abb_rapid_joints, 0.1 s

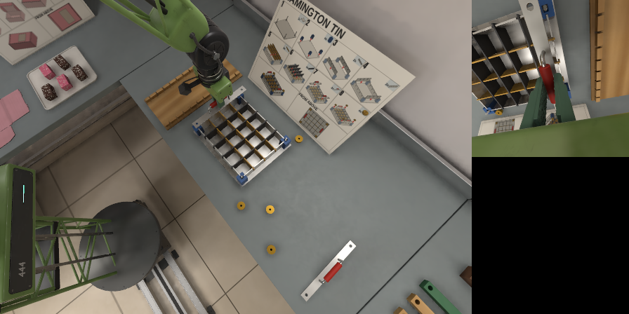R joints -18 45 107 -1 29 -4, 801 242 968, 0 -1 -100, -38 93 -1, 14. Torso joints 755. Base. Camera 781 -144 1556, 3 32 -95, 95 -30 -7
MoveAbsJ [-18.2,44.8,106.7,-0.6,28.5,-3.5], vmax, fine, tool0;
g_MoveTo 13.6;
Set_torso [755.0];
Set_base [0.0,0.0,0.0];

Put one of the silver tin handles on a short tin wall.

MoveAbsJ [-19.2,45.7,107.3,-0.3,27.2,-2.6], vmax, fine, tool0;
g_MoveTo 7.0;
Set_base [-0.1,0.1,0.0];
